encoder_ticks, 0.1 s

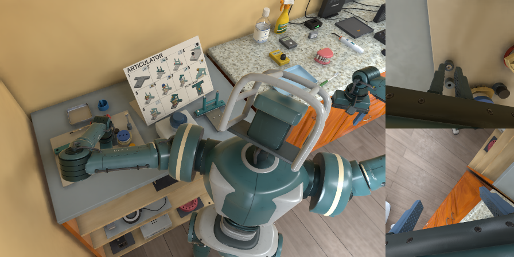R joints -23 128 33 114 -56 80 -140, 384 -290 288, 0 0 -100, 0 100 0, 110. L joints 70 124 -101 112 -95 61 107, 141 593 52, -4 8 -100, 89 47 0, 19. Torso joints 465. Base. Camera -407 80 1119, 58 15 -80, 25 -97 1
1786,3507,2420,3347,1406,2956,450,110,2839,3456,895,3319,966,2740,3267,19,465,0,0,2048

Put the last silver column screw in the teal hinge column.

1786,3507,2420,3347,1406,2956,450,110,2838,3452,888,3318,962,2732,3271,19,465,0,0,2048
